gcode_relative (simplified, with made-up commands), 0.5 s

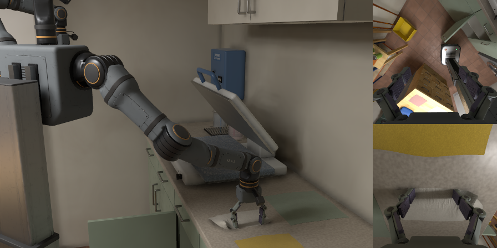R 362 -586 8, 1 -1 -100, -71 71 -1, 91. L 401 337 519, 0 0 -100, 0 -100 0, 106. Camera -776 -1001 685, 84 49 -25, 50 -86 -1

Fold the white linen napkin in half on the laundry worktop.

T1 G91 G1 X-39.0 Y56.5 Z-0.3 A0.0 B0.0 C0.0 S89.0
T2 G91 G1 X0.3 Y0.6 Z-0.3
